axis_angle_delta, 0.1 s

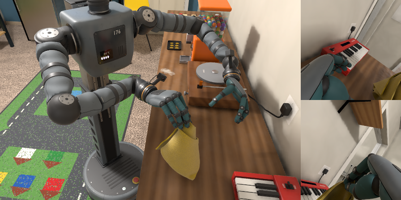R 498 28 245, 83 7 -56, 56 5 83, 0, tips 14 41 124, 21 48 125, 3 54 128, -13 47 121, -27 49 110. L 501 230 175, 8 -88 -47, -100 -9 0, 90, tips 15 6 125, 21 -99 125, 4 -99 126, -12 -100 121, -28 -99 105. Camera 773 -328 697, -60 48 -65, 62 78 1

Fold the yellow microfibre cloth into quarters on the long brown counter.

right position: 0.2 0.1 0.1; rotation: -0.07 1.00 0.00 8.2; gripper: 0.1; thumb: 0.3 1.7 -0.7; index: -0.1 -0.8 -0.3; middle: 0.1 -1.0 -0.5; ring: 0.0 0.1 0.1; little: 0.0 0.0 0.0
left position: 0.0 0.0 0.0; gripper: 9.0; thumb: 0.0 0.0 0.0; index: 0.0 0.0 0.0; middle: 0.0 0.0 0.0; ring: 0.0 0.0 0.0; little: 0.0 0.1 0.0
